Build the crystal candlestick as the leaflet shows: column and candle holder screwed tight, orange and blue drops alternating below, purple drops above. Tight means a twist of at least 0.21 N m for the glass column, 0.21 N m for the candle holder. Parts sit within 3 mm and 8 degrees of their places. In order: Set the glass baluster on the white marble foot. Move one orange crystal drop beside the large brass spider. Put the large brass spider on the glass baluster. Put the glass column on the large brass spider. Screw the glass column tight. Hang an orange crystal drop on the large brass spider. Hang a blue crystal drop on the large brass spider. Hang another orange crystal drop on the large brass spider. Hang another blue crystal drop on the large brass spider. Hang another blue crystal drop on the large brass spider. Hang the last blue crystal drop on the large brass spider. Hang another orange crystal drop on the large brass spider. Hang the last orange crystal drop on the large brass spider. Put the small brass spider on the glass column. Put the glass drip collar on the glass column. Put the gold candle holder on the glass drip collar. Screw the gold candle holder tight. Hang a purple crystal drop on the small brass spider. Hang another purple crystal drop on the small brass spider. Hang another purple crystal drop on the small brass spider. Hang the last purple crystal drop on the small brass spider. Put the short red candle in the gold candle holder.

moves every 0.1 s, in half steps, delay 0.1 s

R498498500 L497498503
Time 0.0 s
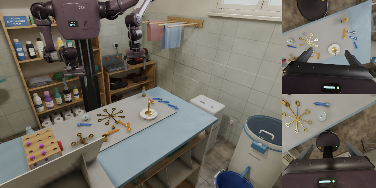C530 R397628494500600500403500474110e336596557 L492603509500600500597500525110e514493568

B500503504
B501512514
R499500504 B501523528
B501533540
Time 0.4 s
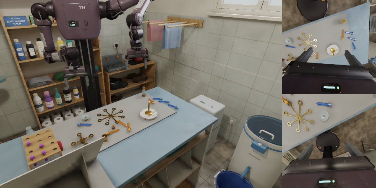C530 R402628494501600500404501471110e339596556 L496602513500600501596500528110e517493571

B500541550
L510502506 B500547558
B500550561
B500550561
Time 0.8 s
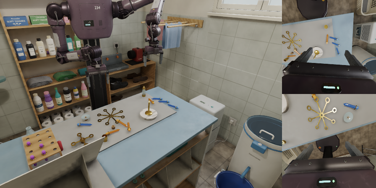C530 R437628504500600500410500456110e360596554 L527603537499600500590500543110e534493596

B500547558
B500541551
B500534542
B500525530
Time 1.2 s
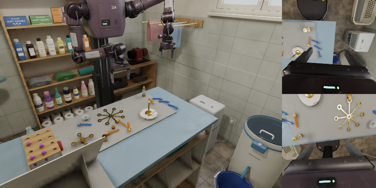C530 R469627520500600500419500442110e386596556 L552603567499600500581501558110e551493627

B501513517
hold
hold
hold
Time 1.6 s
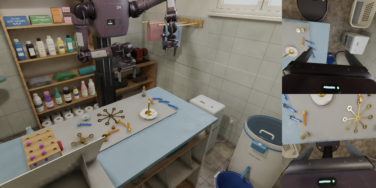C530 R477628524500600500421500438110e395596558 L558603576499600500579501562110e555493638

hold
hold
hold
hold
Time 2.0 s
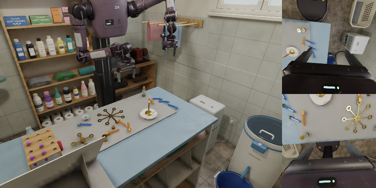C530 R476628524500600500421500438110e395596557 L557603575499600500579500561110e555493638

hold
hold
hold
hold
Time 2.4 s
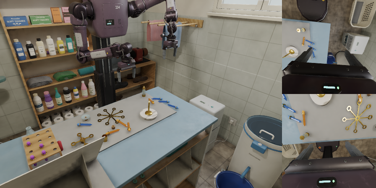C530 R476628524500600500421500438110e395596557 L557603575499600500579500561110e555493638

L501498504
L506496507
L510494508500498498500
L513492511
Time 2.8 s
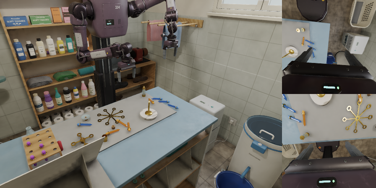C530 R477628524500600500421500438110e395596557 L559603576499600500579500562110e555493639

L516490515499498496500e494492512
L520490518499496496500e494492512
L523488519e495498515
L526488525499498496500e492498520
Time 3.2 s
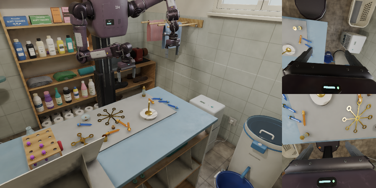C530 R476628524500600500421500438110e395596557 L563601579502600499577499563110e554492642

L529486528499496496500e491496525
L529486530497496497500e491498523
L528488533498496498500e490500527
L526488535498496498500e490504529
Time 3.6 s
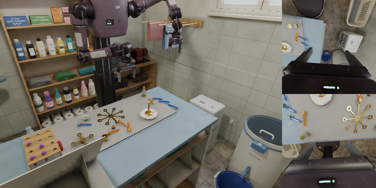C530 R477628524500600500421500438110e395596557 L571598585504600498576499565110e552492649

L526488535498496498500e489506533
L524492535498496498500e489508531
L521496536496496501500e489512531
L516498533496498501500e489516533
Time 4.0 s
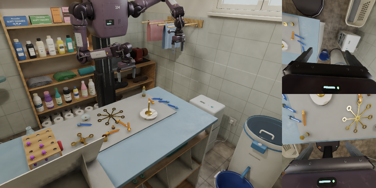C530 R477628524500600500421500438110e395596557 L577597593504600496574500568110e549494657

L511502532494498501500e489520533
L507506529495500503500e491528533
L501508524493502506500e492530528
L496512519493504506500e493530524
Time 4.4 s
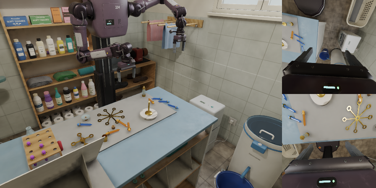C530 R477628524500600500421500438110e395596557 L580598599501600491573505568110e546498665

L492516512493506506500e497538521
L489520505492508508500e499546521
L485520497492510508500e501546514
L481522490492514508500e503546512
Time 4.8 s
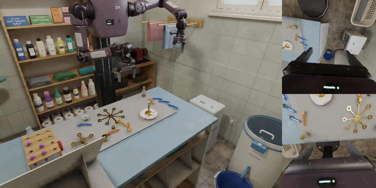C530 R477628524500600500421500438110e395596557 L579602601495599485576514563110e545506671

L478522483489516507500e503550505
L476522475489518507500e508550498
L475520469489520507500e512544491
L474518465491522506500
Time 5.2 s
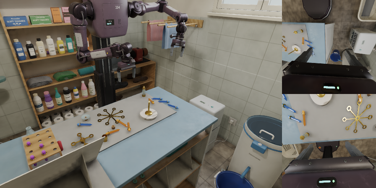C530 R477627524500600500421500438110e395596557 L575607597486597478583523551110e546516672

L475516461491524504500
L474512459493526504500
L476508456492528502500e522530470
L478504456492530500500e523520466
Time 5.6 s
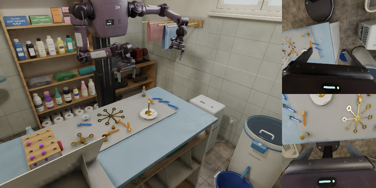C530 R477628524500600500421500438110e395596557 L569611588478594476590529533110e549524668

L479500453493532497500e522516462
L482498457495532497500e522508460
L487494460497530495500e520502461
L492490465497530495500e521498458
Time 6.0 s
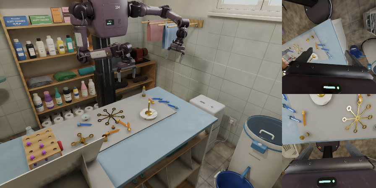C530 R477628524500600500421500438110e395596557 L566612578474594477595529509110e553527660

L495488470499530494500e521492456
L500484471500528490500e516486462
L505482476502528489500e515484460
L508480482502526489500e512480464
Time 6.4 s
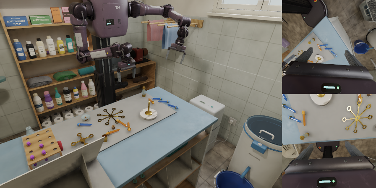C530 R477628524500600500421500438110e395596557 L566609571475595482596523487110e557525652

L511478485501524487500e510474465
L516478488503524487500e509472465
L519476492506522488500e510470465
L520474496506520488500e506468472
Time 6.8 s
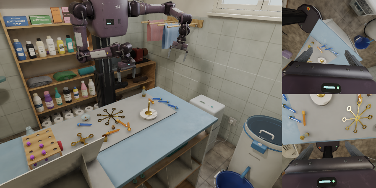C530 R477628524500600500421500438110e395595557 L569605568480597489594515469110e559519645

L522472497505518487500e504470474
L522472499505516487500e503472475
L521474501504514489500e501472477
L521474503504512489500e499476480
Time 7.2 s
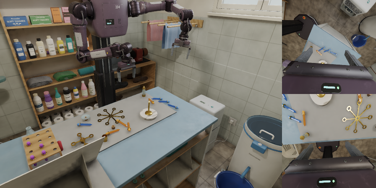C530 R477628524500600500421500438110e395595557 L575599567489599494590508456110e559513640

L521474503506510488500e498472484
L520476506506508490500e498474484
L515478505505508493500e498478484
L513480505503506493500e498482490
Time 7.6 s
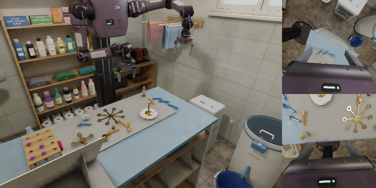C530 R477628524500600500421500438110e395596557 L580594568496600498587503450110e559507637

L511482504503504493500e498486492
L507486505503504495500e500490490
L503490503e500492490
L500494502
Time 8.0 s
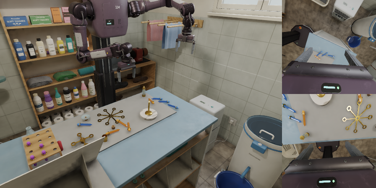C530 R477627524500600500421500438110e395596557 L583591569499600500585501447110e558504636

hold
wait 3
L494498501
L492496502
hold
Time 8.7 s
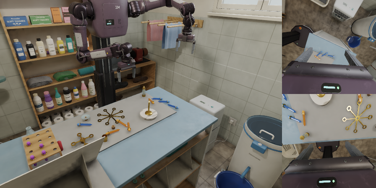C530 R477628524500600500421500438110e395596557 L583590569499600500585501447110e558503636

hold
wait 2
R502498500498498498500
R509496496495494497500
R517492492491490496500
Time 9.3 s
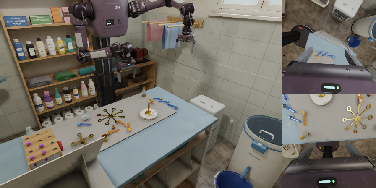C530 R477627524501600499422500438110e395596557 L583590569499600500585501447110e558503637

R526490490488486494500
R536488488484482493500
R544486486479478490500
R548482485477474489500
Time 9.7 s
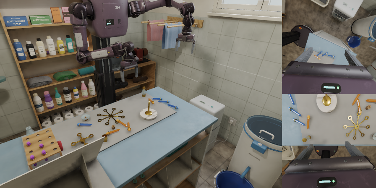C530 R483626521505599490429497430110e397596551 L583590569499600500585501447110e558503637

R554480486475468489500
R559480487473464490500
R561480488471462488500
R562482492471458488500
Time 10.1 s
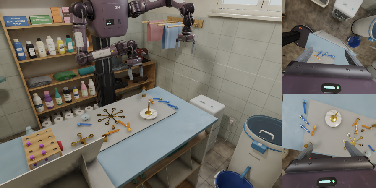C530 R496622518516595473447486417110e400594540 L583590569499600500585501447110e558503637

R558486493470454493500
R552492494468452495500
R543502492469452499500
R532510487470450503500e521456428
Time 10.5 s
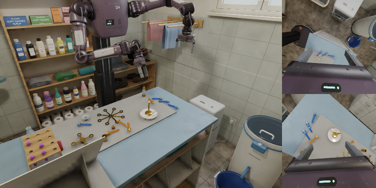C530 R510619516533586460476466409110e404588524 L583590569499600500585501447110e558503637

R518520480471450509500e520446424
R500532465473452514500e512442427
R485540450476456520500e507436431
R464544432477460526500e504430436
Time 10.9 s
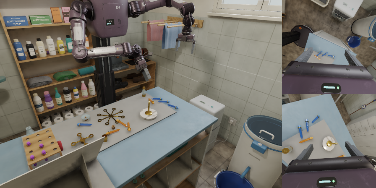C530 R515624511543578455513446417110e407576507 L583590569499600500585501447110e558503637

R443544412479466533500e500424438
R421542389482476537500e495422444
R387536355486492538500e482416449
R339528313495524534500e454414453
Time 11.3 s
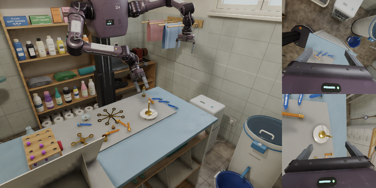C530 R503634491535581453547441434110e405559493 L583590569499600500585501447110e558503637

R304514296502558516500e431426466
R289504312503580497500e416442480
R285494339501590487500e414454493
R280482361499590486500e418458502
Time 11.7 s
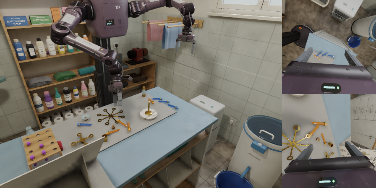C530 R462638450505584446527447420110e390542486 L583590569499600500585501447110e558503637

R269474378502582489500e420452508
R264464400509570496500e431450512
R287456429518552500500e443454513
R323456460524536499500e459460511
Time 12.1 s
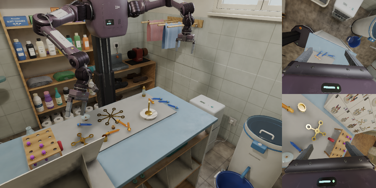C530 R410633423479586454470449419110e370531488 L583590569499600500585501447110e558503637

R352456482525530494500e473464508
R375456500524528490500e477474509
R392456510522526487500e477480509
R406460519519524483500e477482509
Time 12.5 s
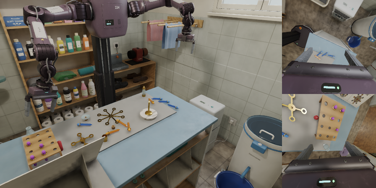C530 R376624418475594477448467422110e361523492 L583590569499600500585501447110e558503637

R421466522516522482500e482486510
R433470523513522483500e486490509
R448472524511520483500e488494509
R458476524509516484500e492492508
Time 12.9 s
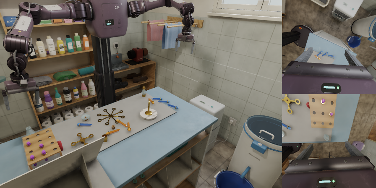C530 R357616422486599493431485430110e355520495 L582590569499600500585501447110e558503637

R468480520507514484500
R477482515505510487500
R483486514504508491500
R490492510501506494500
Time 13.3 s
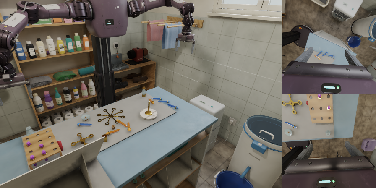C530 R350612426498600499423498437110e352519497 L582590569499600500585501447110e558503637

R496496509
hold
R501496504
hold
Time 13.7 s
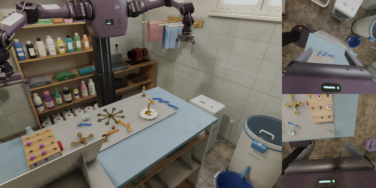C530 R348611427501600500421500439110e350519499 L582590569499600500585501447110e558503637

hold
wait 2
R501496506
R502494508
hold
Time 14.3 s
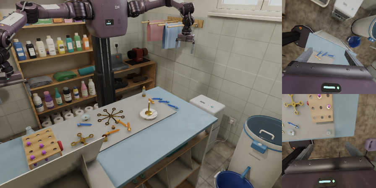C530 R348611427500600500421500439110e350519499 L582590569499600500585501447110e558503637

hold
hold
R500502502e509502494 L501504504e501504494
R501512504e509512494 L499514504e501514494
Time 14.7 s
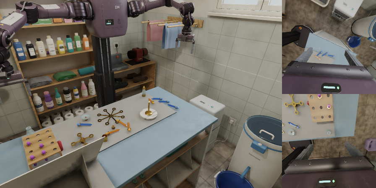C530 R348611428501600500421500439110e350519499 L582590569499600500585501447110e558503637

R499524504e507524494 L499526504e501526494
R499536504e507534494 L501538504e501534494
R501544504e509540494 L500548502e502540491
R501536504e507534494 L500538502e500536492
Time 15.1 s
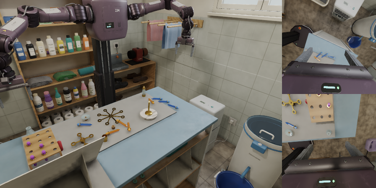C530 R348618427501600500421500439110e350524499 L582597569499600500585501447110e558508637

R501536504500500500500e507536494 L501538504e501538494
R501534504e507538494 L499536504e501538494
R499532504e505538497 L499534504e501536494
R500536502e505540497 L501538504e501538494
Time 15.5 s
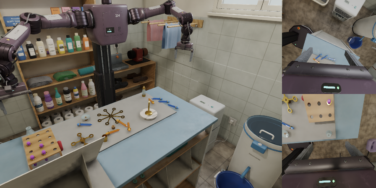C530 R348627428500600500421500439110e351533498 L582606569499600500585501447110e558517637

R501540504e505542495 L501542504e501540494
R501538504e505540497 L500540502e501540494
R501536504e505540497 L498538502e501540494
R501538504e505540497 L499540504e501540494
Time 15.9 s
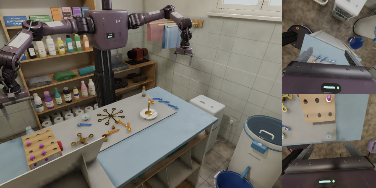C530 R348636428500600500421500439110e351542498 L583615569499600500585501447110e558526636

R499538504e505540497 L501540504e501540494
R500538502e505542495 L500540502e501542494
R500538502e505542497 L500540502e501542494
R501532504e503542497 L499534504e501540496
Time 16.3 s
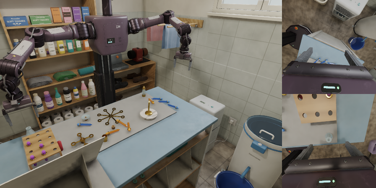C530 R348645428500600500421500439110e351551498 L582625569499600500585501447110e558535636

R501520504e502534498 L499522504e499532496
R499508504 L499510504
hold
R499498504 L500500502
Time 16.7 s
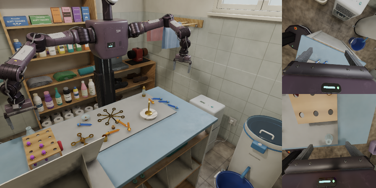C530 R349649427501600500421500439110e350558499 L582628569500600500585501447110e558542637

hold
hold
R500508502500500500460
R501522504500500500460
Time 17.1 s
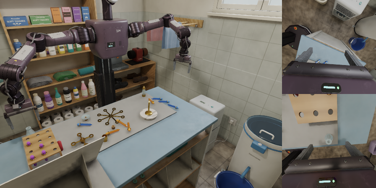C530 R348650427501600500421500439110e350558499 L582629569499600500585501447110e558542637

R501542506500500500460
R503556505
R501562506498500500464e515526493
R501558504e515532493
